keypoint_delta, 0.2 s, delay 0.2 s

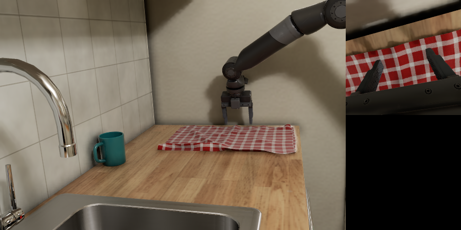R 235 330 1356, 9 95 30, 95 0 -30, 87. Camera 369, -2 21 98, 100 7 0

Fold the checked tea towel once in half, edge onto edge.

R580489485499498505508497503
